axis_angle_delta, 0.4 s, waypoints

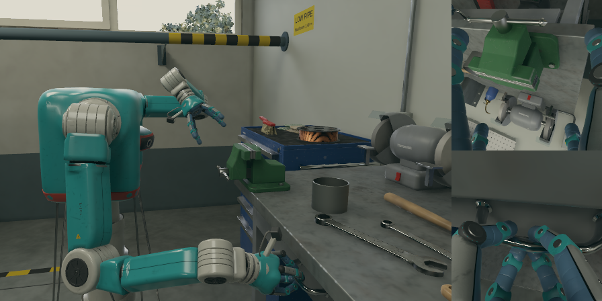R 461 -467 794, 88 24 -42, -15 -69 -71, 16, tips 0 -21 123, 11 0 127, 0 8 125, -7 0 125. L 353 3 1069, 50 -43 -75, -40 65 -65, 126, tips 0 73 123, 73 0 123, 0 -72 123, -73 0 123. Camera 169 -1100 1211, 21 96 -19, 98 -21 0

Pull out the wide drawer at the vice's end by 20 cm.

right position: -7.0 -0.1 -0.2; rotation: 0.12 0.95 -0.29 0.3; gripper: 0.1; thumb: 0.0 2.2 -1.2; index: -3.8 0.0 -3.2; middle: 0.0 -3.3 -2.8; ring: 3.2 0.0 -2.8
left position: -0.1 0.0 0.0; rotation: 0.16 -0.99 0.00 0.1; gripper: 12.6; thumb: 0.0 0.0 0.0; index: 0.0 0.0 0.0; middle: 0.0 0.0 0.1; ring: 0.0 0.0 0.0
